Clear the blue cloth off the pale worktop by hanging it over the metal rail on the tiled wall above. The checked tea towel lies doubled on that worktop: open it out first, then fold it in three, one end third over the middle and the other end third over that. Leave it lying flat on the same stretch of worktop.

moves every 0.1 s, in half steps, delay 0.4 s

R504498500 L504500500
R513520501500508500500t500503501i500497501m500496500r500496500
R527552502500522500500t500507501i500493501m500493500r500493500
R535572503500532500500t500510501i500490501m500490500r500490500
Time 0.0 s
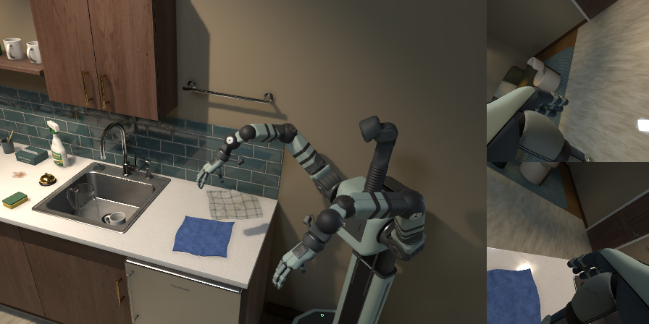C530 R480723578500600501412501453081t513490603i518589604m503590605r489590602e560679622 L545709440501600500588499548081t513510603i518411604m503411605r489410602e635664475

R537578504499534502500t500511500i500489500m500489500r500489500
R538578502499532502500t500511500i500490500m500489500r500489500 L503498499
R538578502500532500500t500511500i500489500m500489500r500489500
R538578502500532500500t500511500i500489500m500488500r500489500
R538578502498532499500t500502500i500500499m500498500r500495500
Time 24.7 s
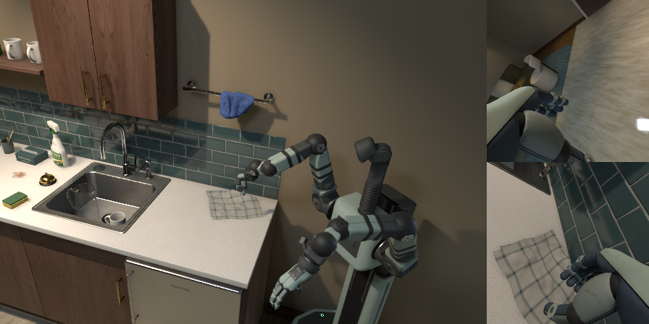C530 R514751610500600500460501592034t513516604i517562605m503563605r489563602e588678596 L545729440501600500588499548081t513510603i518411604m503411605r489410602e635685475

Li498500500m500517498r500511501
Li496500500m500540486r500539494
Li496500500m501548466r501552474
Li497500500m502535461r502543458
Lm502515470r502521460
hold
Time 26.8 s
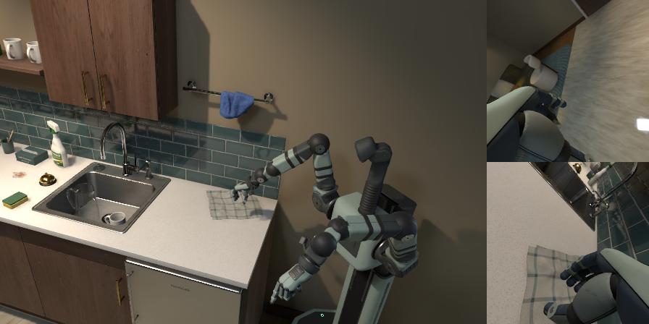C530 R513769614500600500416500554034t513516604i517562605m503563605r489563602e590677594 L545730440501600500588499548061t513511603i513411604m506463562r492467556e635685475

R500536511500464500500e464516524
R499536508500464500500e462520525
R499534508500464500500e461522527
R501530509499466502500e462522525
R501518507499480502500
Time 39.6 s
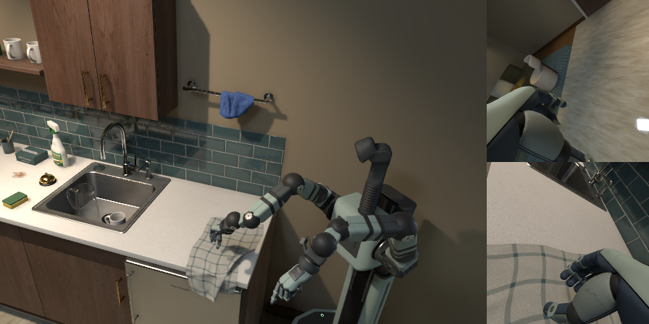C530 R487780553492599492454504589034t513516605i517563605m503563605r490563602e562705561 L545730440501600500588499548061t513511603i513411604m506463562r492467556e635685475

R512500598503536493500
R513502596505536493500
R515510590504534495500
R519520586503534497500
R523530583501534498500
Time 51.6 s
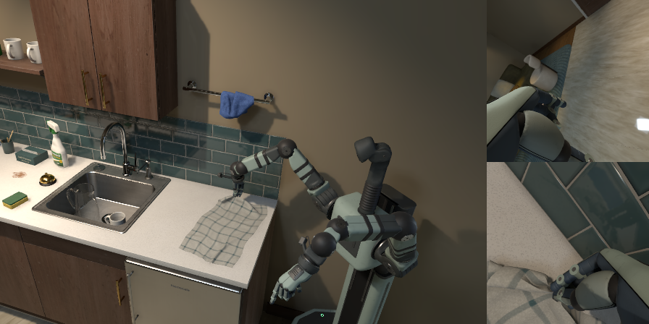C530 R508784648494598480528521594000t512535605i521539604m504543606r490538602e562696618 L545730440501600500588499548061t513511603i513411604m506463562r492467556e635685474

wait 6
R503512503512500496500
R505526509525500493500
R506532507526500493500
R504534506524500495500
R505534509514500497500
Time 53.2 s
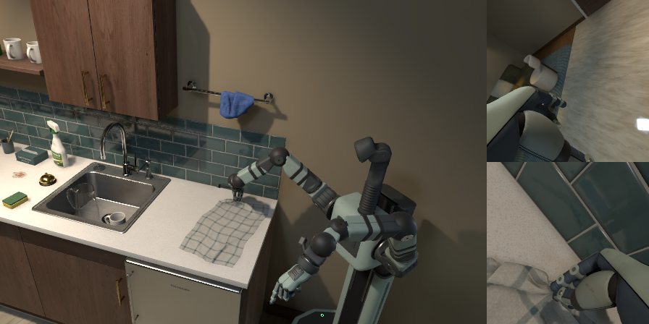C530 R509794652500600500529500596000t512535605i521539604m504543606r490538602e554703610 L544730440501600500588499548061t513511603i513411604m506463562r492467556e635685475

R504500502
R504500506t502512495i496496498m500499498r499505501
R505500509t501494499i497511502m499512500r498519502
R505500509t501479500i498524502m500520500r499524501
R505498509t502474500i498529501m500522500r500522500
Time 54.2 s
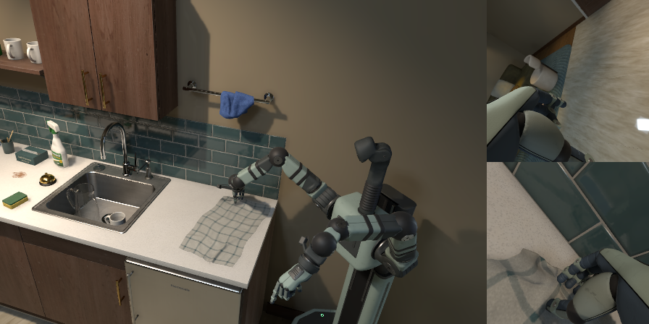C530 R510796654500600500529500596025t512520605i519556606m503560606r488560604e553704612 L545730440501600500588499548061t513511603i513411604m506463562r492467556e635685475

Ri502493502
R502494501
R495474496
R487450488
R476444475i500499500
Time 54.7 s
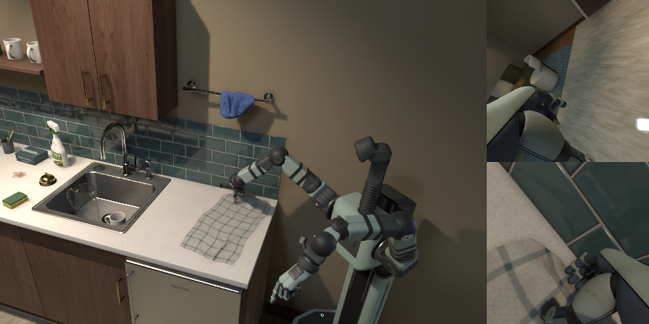C530 R511796657500600500529500596047t513511604i517573604m503568605r489568602e553704614 L545730440501600500588499548061t513511603i513411604m506463562r492467556e635685475

R468450468
R477470478
hold
R502498501
hold
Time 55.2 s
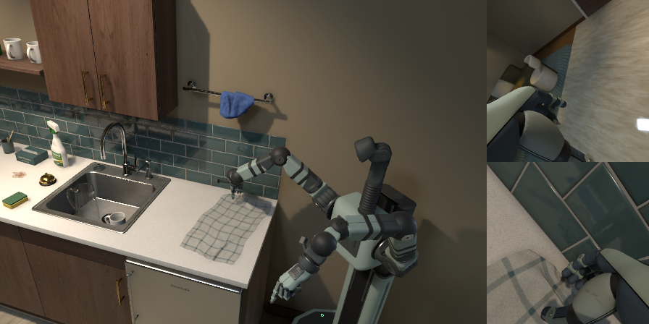C530 R506786653500600500529500596045t513511604i518568605m503568605r490568602e554702610 L545730440501600500588499548061t513511603i513411604m506463562r492467556e635685475

hold
hold
R503498497
hold
R503496499
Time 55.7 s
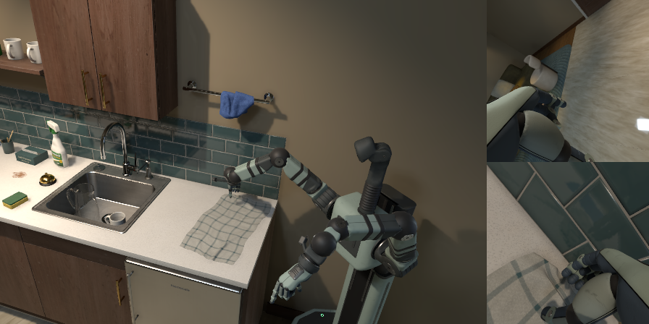C530 R504784652500600500529500596044t513511605i518568605m503568605r490568602e554702606 L545730441501600500588499548061t513511603i513411604m506463562r492467556e635685475

hold
hold
hold
R485490464500484500500t500503500i500496500m500497500r500496500 L485518533507508503500t500497501i500503501
R465484426500468500500t500505500i500495500m500495500r500495500 L464538567517514505500t500493501i500506501
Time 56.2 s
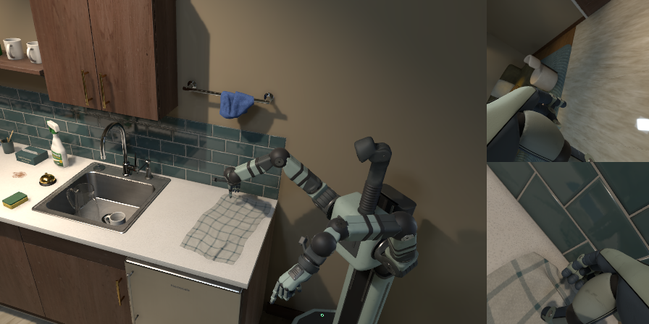C530 R504784651500600500529500596044t513511605i518568605m503568605r490568602e554702606 L545730440501600500588499548061t513511603i513411604m506463562r492467556e635685475

R458480412502462501500 L456546577520516504500t500490501i500509501
R457480414502464501500i500499500m500499500 L456546577519518506500t500489500i500510500
R458484416500464500500t500509499i500496500m500498500 L457544580519518506500t500489500i500510500
R460486419500464500500t500499500i500500501m500501500 L458544582521516506500t500489500i500511500
R460488423500464500500t500505499i500496500m500498500 L458544582521516506500t500489500i500511500
R460492428500464500500t500497500i500501500m500500501 L459544580519516506500t500494500
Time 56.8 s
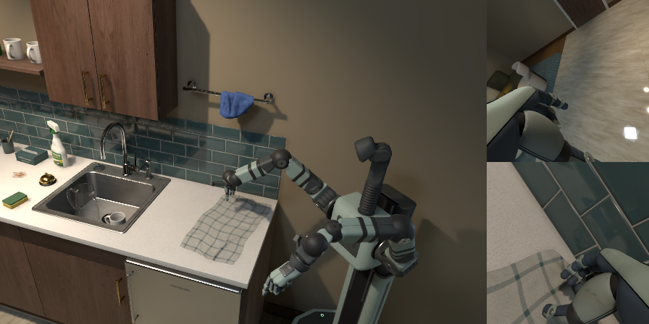C530 R497781639500600500510500600037t513514605i518564605m503564605r490564602e554700599 L538736453500600510592496540052t513504605i513417605m506463562r492467556e632687472

R460496428500462500500 L457544580519516506500t500490499i500510499m500500499r500500499
R459500430497462501500 L457544580519518506500t500501500i500501500m499500500
R462502433497464501500 L457544580519518506500t500499500i500502500
R462500433499464502500m500500499 L457544580519516506500t500501500
R462498433500464500500 L457546580519516506500t501484497i501516497m500500499r500500499
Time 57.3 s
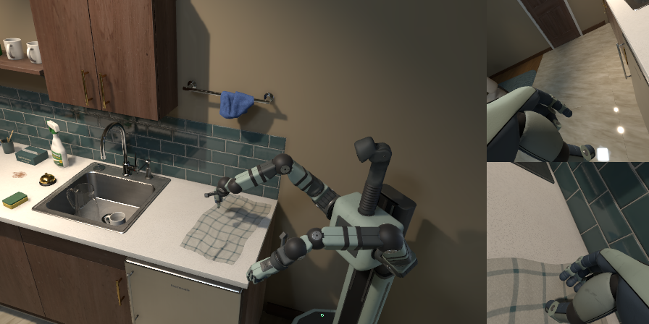C530 R485778617500600501475499597030t513519604i518561605m503562605r490563602e555700588 L525749476498596529597495524028t513489604i513433605m506463562r492467556e623694469

R461500430500464500500 L458546578519516506500t500499500i499500500m501500500r500500501
R461500430499464502500 L458546576519516506500t500497500i500502500
R463502431499464502500 L463546576519518506500t499505501i499493501m500500501r500500501
R465506432500464500500 L468548573518516503500
R465510432500466500500 L474550569517514500500
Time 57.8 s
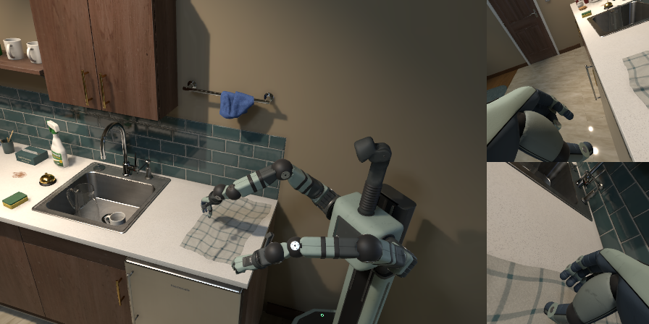C530 R474778600500600500446500584034t513516604i518563605m503563605r490563602e554703581 L514760497500590544600496508024t513486604i513437605m505463562r492467555e610707470

R466518430499470502500 L480554565517514500500
R469526427499474502500 L485556563515514500500
R471530428500476500500 L487556559515512500500
R475530434500478500500 L489552554513510499500
R486518460499486502500 L497530535509506499500
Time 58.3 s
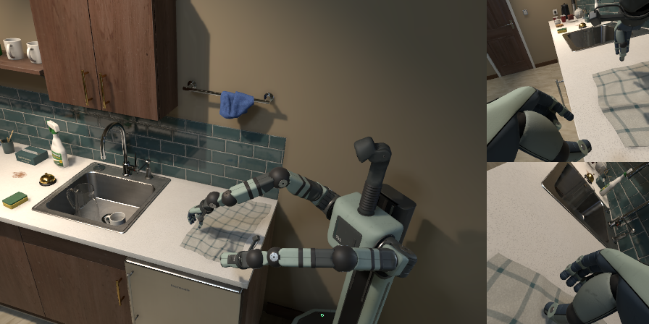C530 R462780579500600501419500558034t513516604i518563605m503563605r490563602e551710576 L502775520506579561600499491020t513483604i513438605m505463563r492467556e596725477

R499504487 L504508512
hold
hold
hold
hold
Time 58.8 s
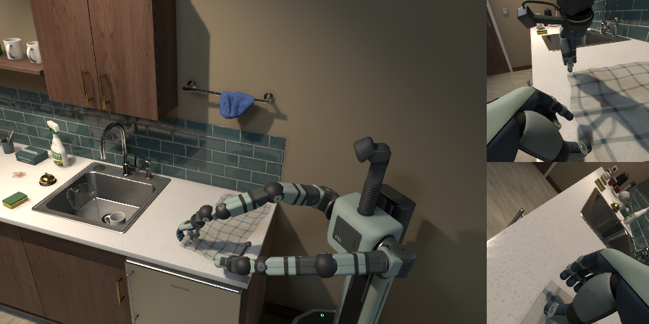C530 R453788561500600501408500540034t513516604i518563605m503563605r490563602e546723569 L498789536514571569598500480021t513484604i513438605m505463563r492467556e589745490

R503500503 L509498499
hold
R506496502 L510494497
hold
hold
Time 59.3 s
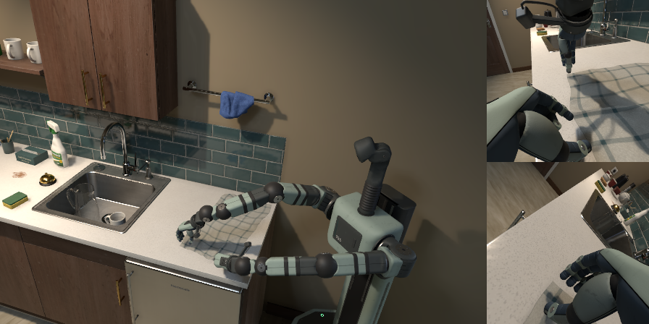C530 R453788561500600500408500540034t513516604i518563605m503563605r490563602e546724569 L498788536514571570598500480021t513484604i513438605m505463563r492467556e589745490

hold
R506504502 L508506507500502500500
R507520509500504500500 L515524528
R508530512 L520536536
R506528507500502500500 L514532523
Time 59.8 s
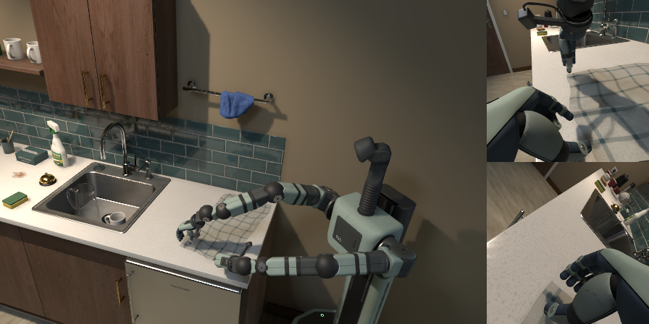C530 R453788562500600500408500540034t513516604i518563605m503563605r490563602e546723570 L499788535514571569598500480021t513484604i513438605m505463563r492467556e589744488

R504520500 L508522507
R504514495 L504514500
R504510495 L504508500
R503506497 L506506502
R503506497 L506504502
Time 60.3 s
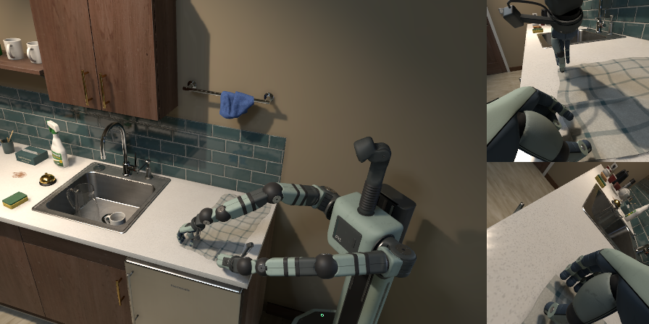C530 R454793564500600500409500542034t513516604i518563605m503563605r490563602e545725570 L501794541515571569598500479021t512484604i513438605m505463563r492467556e589745489

L506506502
hold
Rm500500501
R504506500t500500501 Lt498501501
Li500499501
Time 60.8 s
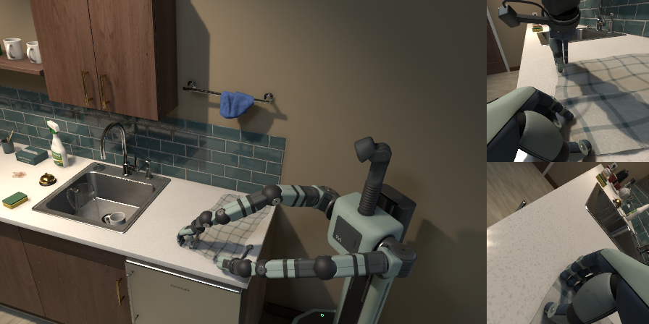C530 R454796563500600500409499542034t513516604i517562605m503563605r490563602e545727570 L501797542514571569598500480021t513484604i513438605m505463563r492467556e588748490

hold
Rt500502500i500497500m500497500r500497500 Lt498498500i500502500
R507506499t500506500i500495500m500495500r500495500 L503506503t498494500i500505500
R512506496m500495500r500495500
R512506496t501506500i500495500m500495500r500495500 L503506503i500505500
R512506498t501505500i500495500m500495500r500495500 L501506503t498494500i500506500
R510506497t501504500i500495500m500495500r500495500 Lt498494499
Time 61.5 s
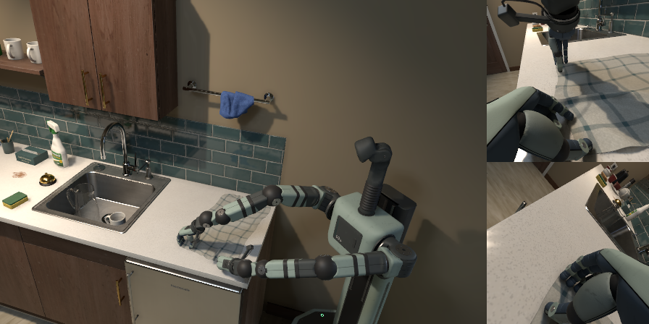C530 R454796563499600500409499542032t512517605i517561605m503561605r490562602e545728570 L501797542514571569598500480020t514483605i513438605m505463563r492467556e588748490

R510506497t500504500i500495500m500495500r500495500 L501504503t498494499i500506499
R512506496t500504500i500495500m500495500r500495500 Lt498494499i500507499
R512506496t500504500i500495500m500495500r500495500 L504504502
R512506496t501504500i500495500m500495500r500495500 Lt498496500
R512506496t501504500i500495500m500495500r500495500 L502504501t498496500i500504500
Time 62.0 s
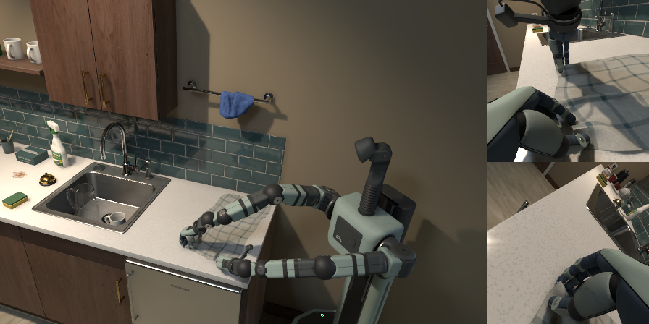C530 R456796562500600500409500542016t512525605i517554605m503554605r490554602e546726569 L500797542514571570598501480010t515476605i513443606m505463563r492467556e588749491

R512506496t500504500i500494500m500495500r500495500 Lt498496500i500504500
R512506496i500494500m500495500r500495500 L502504501t498495499i500504500
R512506496t500504500i500493499m500495500r500494500 Lt498494499i500505500
R512508496t500505500i500492498m500495500r500494500 Li500505500
R512508496t500506500m500494500 L504504500t498496500i500505500
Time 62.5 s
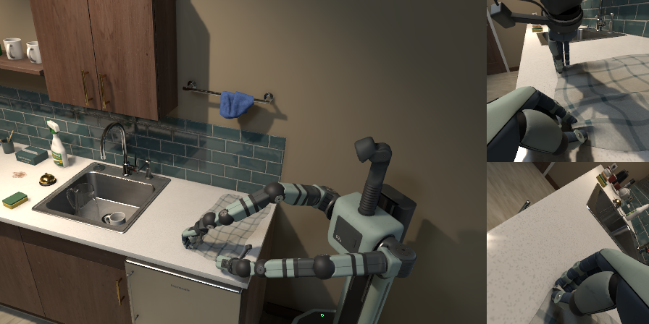C530 R457796561499600500409499542002t513532604i517547606m503546605r490547602e547724569 L500798542514570570598500479003t515472605i514450605m505463563r492467556e588750493

Rt501507498m500497499 Lt499496500i501507499
R507508499t502515495i499490496m501495497 Lt499495500i501507498
Rt503522491i498486494m501493496 Li501504499
Lt499492497i502511496m500500499r500500499
Lt499486494i503518493m500500497r500500497
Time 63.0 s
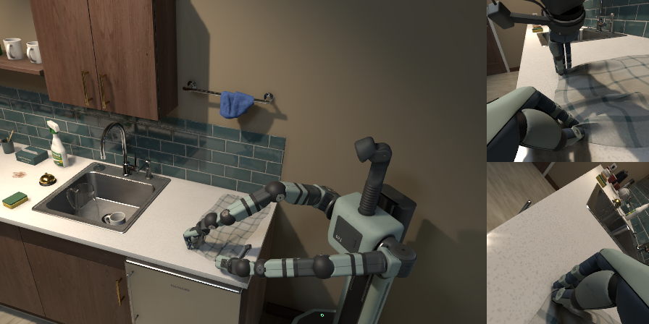C530 R459796560499600500409499542000t512532606i518543606m503542607r489539603e548722568 L499797542514570570598501480000t514467605i513454606m505463563r492467556e588751494

Lt500481491i504523490
R506504496 L503500499m500500497
R505494489 L501490492m500500497r500500498
R505484483 L500480485r500500498
R504474480 L501472481t499484494i503517493m500500497r500500498
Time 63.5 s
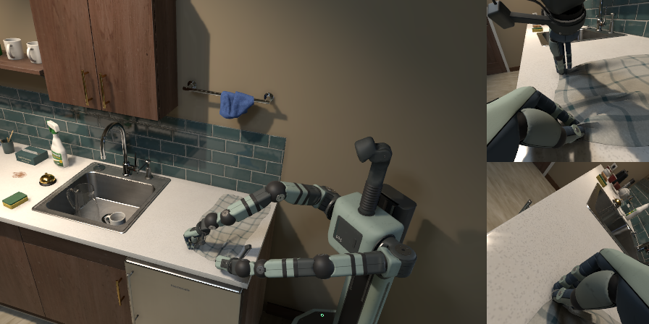C530 R459796560499600500409499542000t511533605i517542606m503542606r489539603e548722568 L499798542514570569598500480000t515466605i514454606m505463561r492466554e588751494

R505472483 L504474484t499490497i502512496r500500498
Lm500500497r500500498
R504494500 Lr500500498
L506498500r500499498
Lm500499499
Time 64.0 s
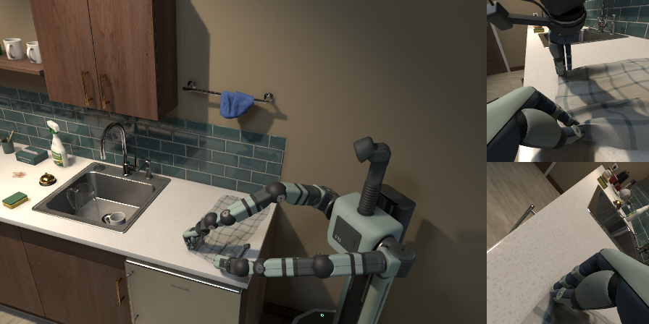C530 R459793556500600500409500542000t511533605i517542606m503542606r489539603e549721567 L498794539514571569598500480000t515467605i514455606m505463557r492466551e588750494

hold
Lr500499499
R505498498 L509496499
R505498498 Lr500499499
hold
hold
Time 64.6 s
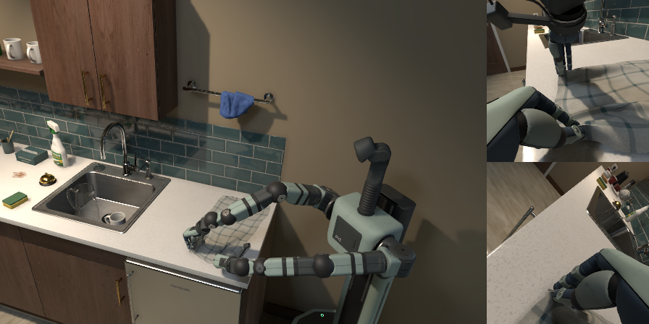C530 R459791556500600500409500542000t511533605i517542606m503542606r489539603e549721566 L498793539515571569598500480000t514467605i514456606m505463554r492466548e588749494

R509494471488496508500 L516496472488504504500
R512492444476490516500 L523494444475506507500
R513490432475488520500 L525492433471506508500t499488496
R513492432475488518500 L524494436471506508500t499489496
R509494435474488517500 L519496437472506506500
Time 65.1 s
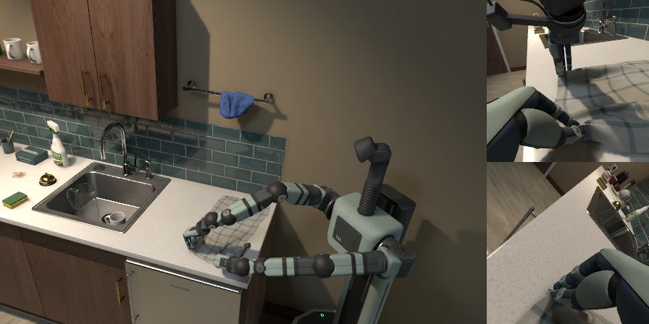C530 R460791556500600500409500542000t511533605i517542606m503542606r489539603e549720566 L498793539514571569598500480000t514467605i514456606m505462554r491464547e588749493

R507494436473488519500 L517496438472506506500
R505496435473490519500 L513494441471506508500
R502496436473492519500 L510494439471504508500
R500496435475492520500 L505494439471502508500
R496496436474492522500 L502494441471500508500
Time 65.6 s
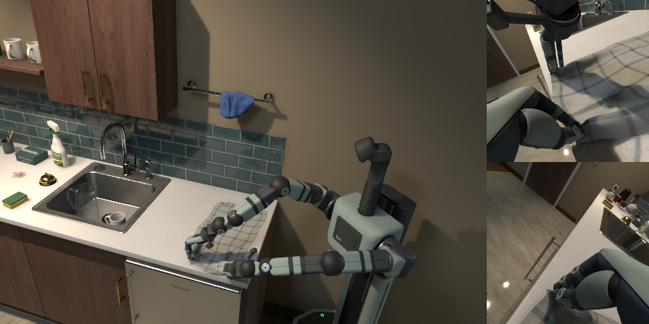C530 R461790538485596477406493533000t511533605i517542605m503542606r489539603e551714568 L503792521513587548597501474000t514467605i514456606m505462554r492464547e591735483

R493498437472494521500 L499494444473500508500
R492498439473494519500 L495496444473500508500
R491498436473494519500 L495496444471500508500
R492498441475494520500 L496494447473500508500
R496498466484496513500 L500496468485500505500
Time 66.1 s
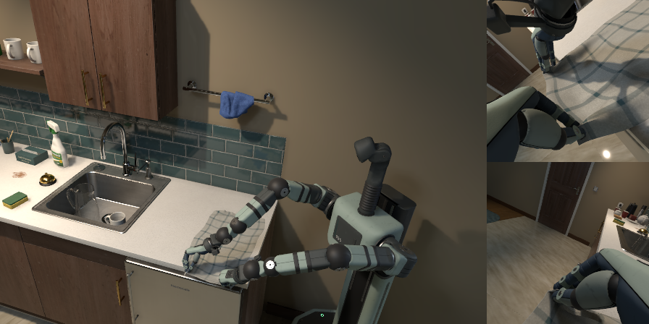C530 R460789519471583452405482527000t511533605i517542605m503542606r489539603e550718567 L504792504507597522596500471000t514467605i514456606m505462554r492464547e594726481

R502498490 L502498490495498502500
L504498500
L506498502500500500500
hold
hold
